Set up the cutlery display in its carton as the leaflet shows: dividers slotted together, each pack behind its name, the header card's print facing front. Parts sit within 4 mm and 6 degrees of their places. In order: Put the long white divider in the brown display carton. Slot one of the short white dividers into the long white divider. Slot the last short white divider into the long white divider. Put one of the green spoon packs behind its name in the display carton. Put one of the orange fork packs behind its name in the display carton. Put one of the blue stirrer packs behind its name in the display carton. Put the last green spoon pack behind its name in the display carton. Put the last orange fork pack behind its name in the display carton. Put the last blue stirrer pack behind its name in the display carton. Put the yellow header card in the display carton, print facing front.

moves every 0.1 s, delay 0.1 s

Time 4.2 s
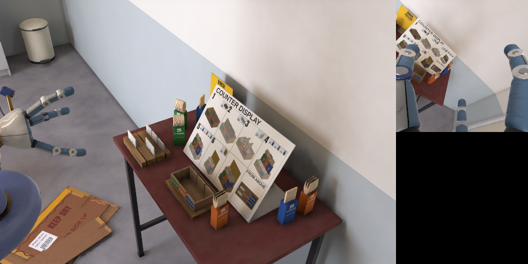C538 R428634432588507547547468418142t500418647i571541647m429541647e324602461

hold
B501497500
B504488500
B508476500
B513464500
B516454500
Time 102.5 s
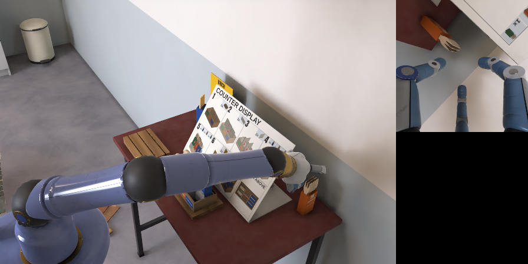C538 R583701461557562554541421546061t500461646i534519647m467519647e475641391

R515519520505496499500
R508514516503498499500
R502507510502499499500
hold
hold
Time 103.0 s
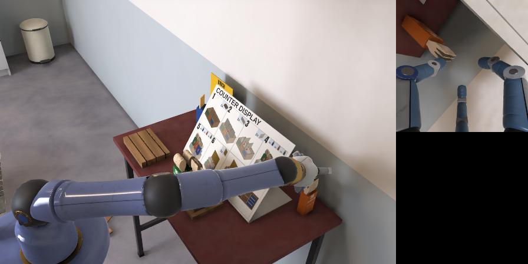C538 R589707468555557561538418543061t500461646i534519647m467519647e483657394

hold
hold
hold
R499500501
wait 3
R500506500
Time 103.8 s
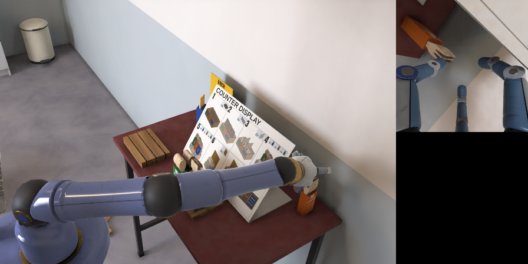C538 R589708468555557561538418543061t500461646i534519647m467519647e483657394

R501513500
R501521500
R501524499500499500500
R500524499
R500521499
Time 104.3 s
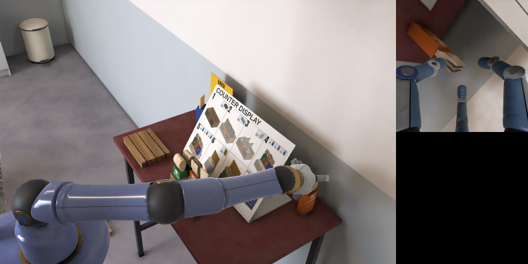C538 R589715468555557561538418543061t500461646i534519647m467519647e484661394

R500518500
R500515500
R500508500
hold
hold
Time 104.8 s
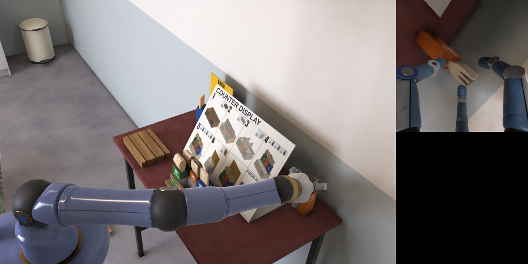C538 R589724468554557561538418543061t500461646i534519647m467519647e485667393

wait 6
Ri491495501m508495501
Ri493496502m507496502
Ri493496502m507496502
Ri492496502m507496502
Ri491495500m509495500
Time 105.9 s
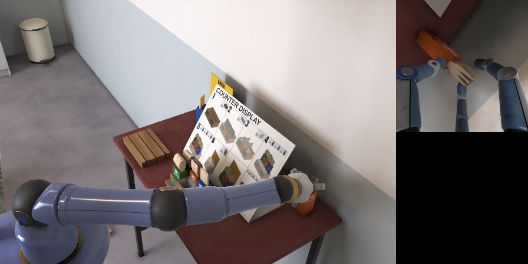C538 R589724468554557561538418543051t500461646i527515649m474515649e485667393

Ri489494499m510494499
Ri488493498m511494498
Ri489494497m511494497
Ri488493496m511494497
R500500500i487494495m513495496
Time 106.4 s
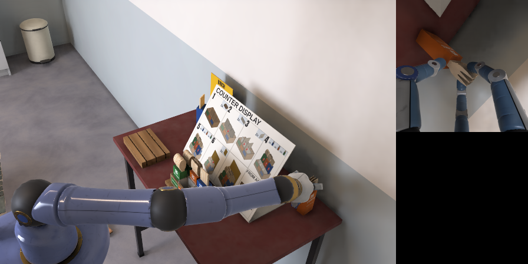C538 R589724468555557561538418543035t500461646i517509649m482509649e485667393

hold
Ri488496496
hold
R500498500
R500493500
R500486500
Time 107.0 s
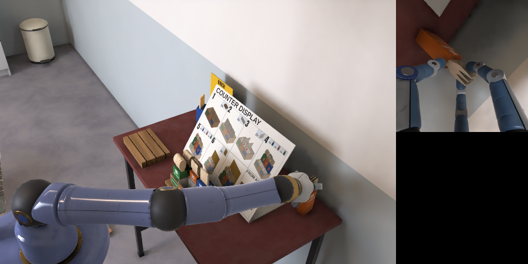C538 R589723468555557561538418543034t500461646i516507650m483508650e485666393

R500480500
R500482500
R500488500
R500494500
R500497500
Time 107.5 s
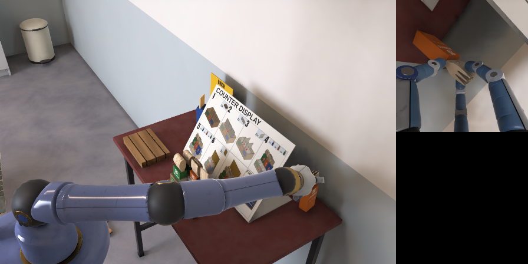C538 R589716468554557561538418543033t500461646i516505649m483507650e484662394

hold
hold
R497498496499499501500
R492495491498497501500
R484489485496494502500
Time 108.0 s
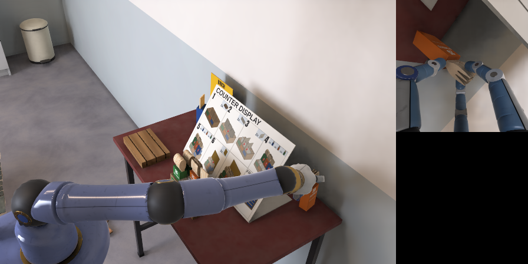C538 R589715468554557561538418543033t500461646i516505649m483507650e484661393

R476485481494491504500
R466481479491487506500
R458480479490483507500
R453480482491479507500
R452482486493477508500
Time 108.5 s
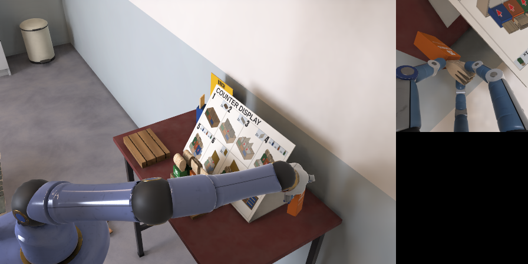C538 R575708458538569562534427560033t500461646i516504649m483507650e478651385

R452483491495476508500
R450485494497475507500
R450486496499475507500
R450488498501475507500
R450490501504475507500
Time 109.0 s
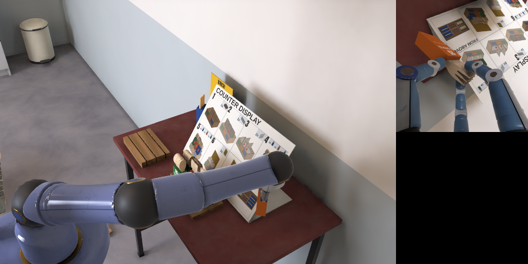C538 R548700453504576564514436575033t500461646i516504649m483507650e472645378

R448491504507475506500
R447493507510476506500
R448495510512478505500e499517483
R449498514514480505500
R452502518515481504500
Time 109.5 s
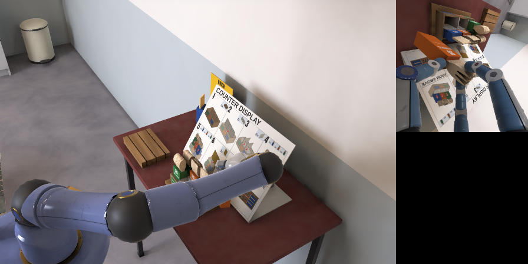C538 R521696456470567568490427567033t500461646i516504649m483507650e470648370

R458507524515484503500
R464510529514487503500
R472513531513489502500
R480515530511491501500
R488513523508495501500
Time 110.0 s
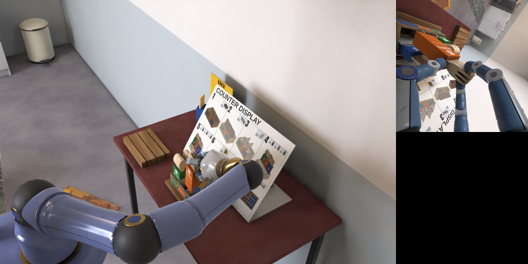C538 R500700469449548572478412543033t500461646i516504649m483507650e473660368

R494509514505498501500
R497505506
hold
R500500500500500500500
hold
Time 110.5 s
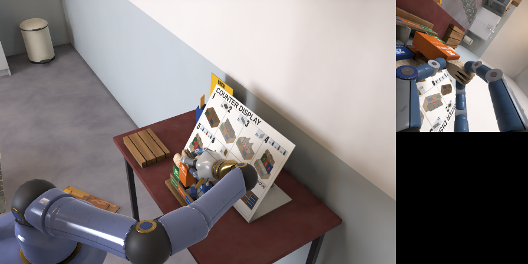C538 R496704476445541572477409535033t500461646i516504649m483507650e477667370

hold
R501502503
R501505505499500501500
R502506506
R502506505499501501500
R501506503
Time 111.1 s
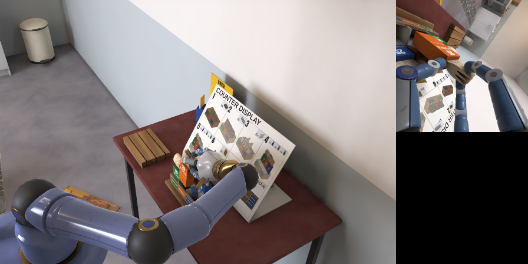C538 R497705477444541572478409536033t500461646i516504649m483507650e478668372

R500506501
R501504498
R502502497499500500500
R501502499498500499500
R500502502497500498500
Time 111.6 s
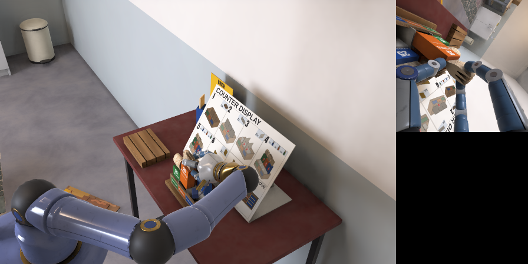C538 R497708478445542572479409536033t500461646i516504649m483507650e478669372

R499502505496500497500
R498502507494500497500
R496503509493500496500
R495504510494500496500
R496502506496500497500
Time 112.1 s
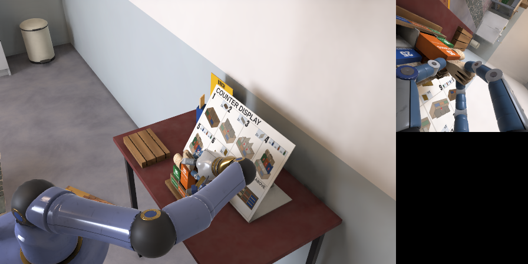C538 R497710480447551568475414544033t500461646i516504649m483507650e479664376

R499500502
hold
hold
R499508501499500500500
R498516502498500499500
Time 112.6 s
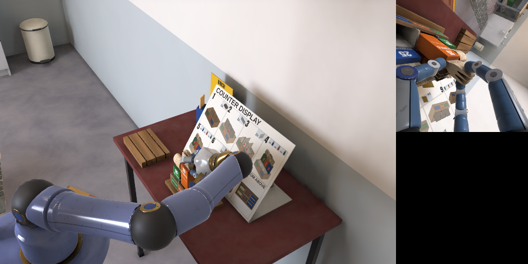C538 R496710482448554566472416547033t500461646i516504649m483507650e479661377

R498521502
R499520501
R500514500
R500508500
R500504500
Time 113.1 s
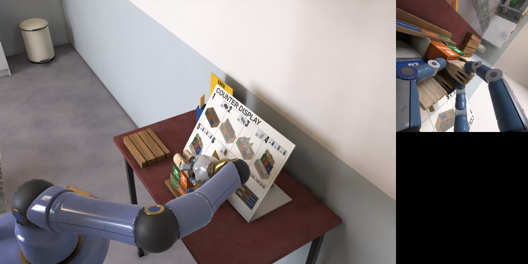C538 R495719482449556565472417548033t500461646i516504649m483507650e480665378

hold
hold
hold
Ri508505500m494503500
Rm491505500
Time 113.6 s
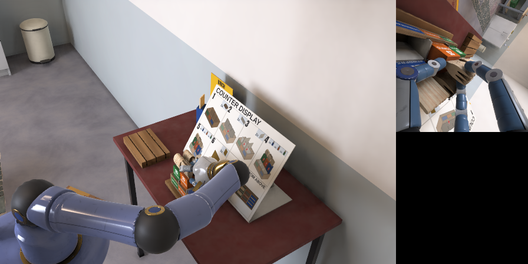C538 R495720482449556565472417548033t500461646i516504649m483508650e480665378

Ri507504499m491505500
Ri504502500m490505501
Ri500500501m494502501
Ri498499501m499499502
Rm506494501
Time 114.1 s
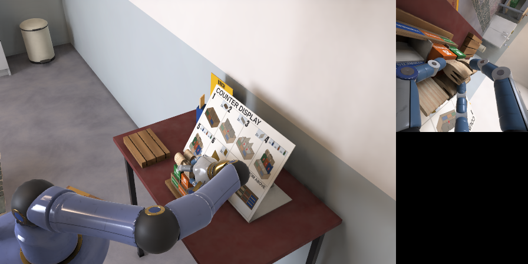C538 R495720482449556565472417549046t500461646i524509650m474514650e480665378

hold
Ri499499500m507492500
Rm508491498
Rm506493497
Rm501498497
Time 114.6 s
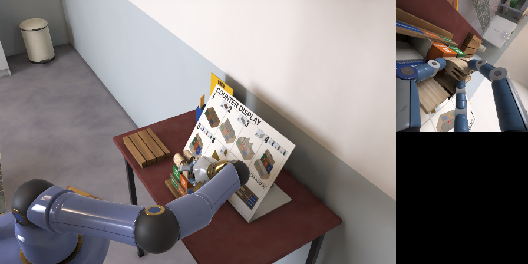C538 R495720482449556565472417548036t500461646i521507650m484505650e480665378

Rm493505499
Rt500503500i500502499m493508498
R500496500t500514500i500505497m492509498
R500489500m494507497
R500479500t500501499i497501497m501501498e498492499
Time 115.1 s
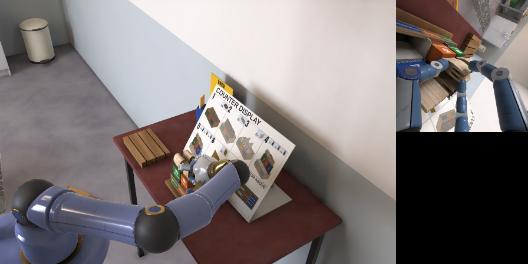C538 R496719482449556565472417549035t500469647i520510648m479512646e480665378

R500471500t500501498i491496495m510494496
R500469500t500498499i493497497m508495498
R500472500t500502499i495497497m506496498
R499479504499501501500t500499501i507504503m494503503
R499486511498503502500t500502501
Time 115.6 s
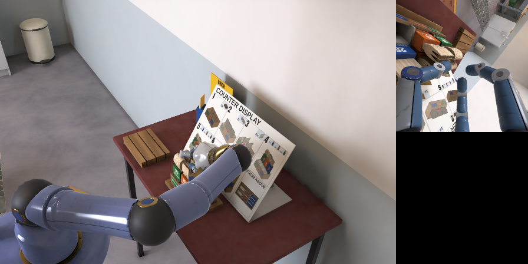C538 R496707482449556565472418549024t500471645i513508643m486508643e478658378

R498490524495508504500
R498492538492513506500t500503501m497502501
R497492548489519508500t500503499i495497498m505497498
R496491552488523510500t500511496i485491493m515492493
R496492552488525511500t500502499i498499499m502499499
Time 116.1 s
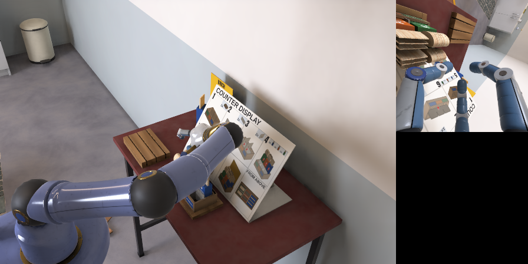C538 R495701497456560567488422562032t500474646i520512646m480511646e479649388

R496493551489526511500t500498501i506504502m494504502
R497494549490527511500t500495503i510506504
R497495546492527511500
R498496545493528512500
R498497544494528512500m499500501
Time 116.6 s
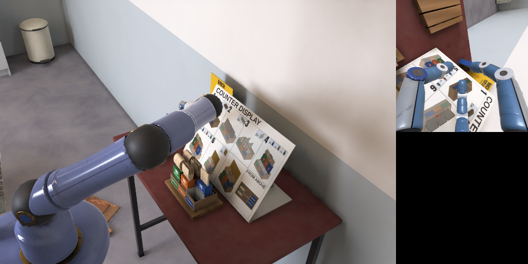C538 R493697525476566571539439569033t500475647i521512646m479512646e475635408

R499498543496528512500
R500498542497528512500
R501500542499529512500
R501501543500529512500
R502502543501528512500
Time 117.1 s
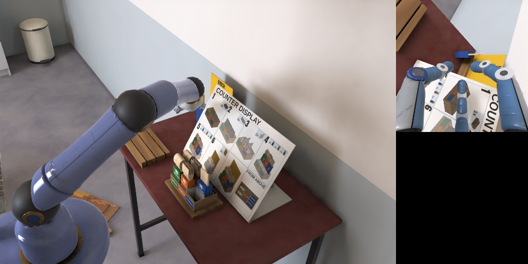C538 R494697548497567574579457543033t500475647i521512647m479512647e466627429

R504503543502528512500
R506505543504528512500
R507508544505528512500
R511512545507528512500
R514516545508527512500
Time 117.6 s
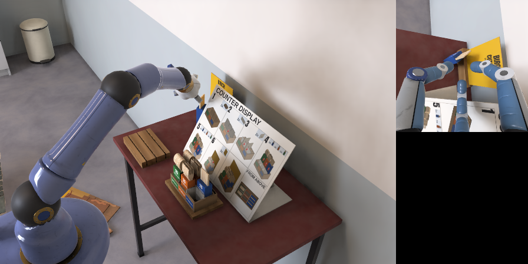C538 R496699568515565575597475502033t500475647i521513647m479512647e454628453

R516519542509525511500
R518522538509523509500
R515520530508517506500
R510516520506511504500
R506509510504506502500
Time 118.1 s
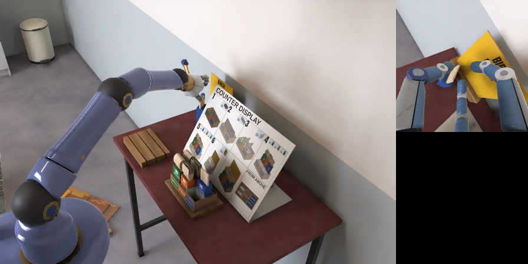C538 R505709590533559574592498460033t500475647i521513647m479512647e445646476

R502504504502503500500
hold
hold
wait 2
R501501499
hold
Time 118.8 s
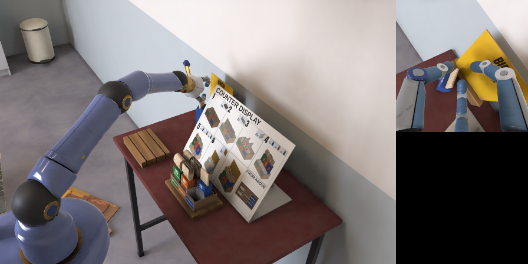C538 R506710592536557574590500456033t500475647i521513647m479512647e444650479

hold
hold
R500504500
R500510500
R500516500
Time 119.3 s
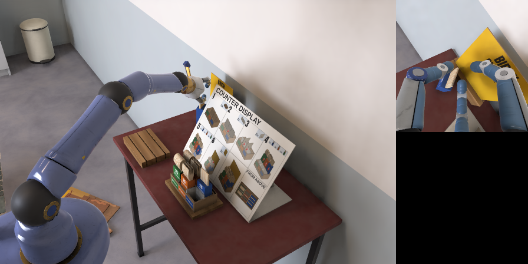C538 R506711591536557574590500456033t500475647i521513647m479512647e444651479

R500519500500499500500
R501520500
R501518500
R500515500
R499511500
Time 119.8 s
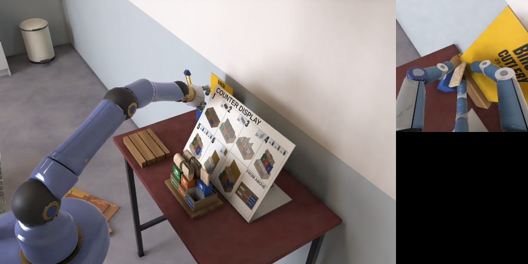C538 R507720592535557574590500457033t500475647i521513647m479512647e446656479

R500506500
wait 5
R500499500
hold
R499499500
hold
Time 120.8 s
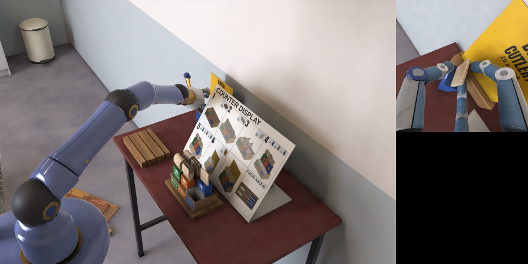C538 R506724592535557574590500457033t500475647i521513647m479512647e447657480

hold
Rt500510500i492495500m508495500
Rt500516497
Rt500517497i491495500m508495500
Rt500518494
Rt500518493i496498499m504498499
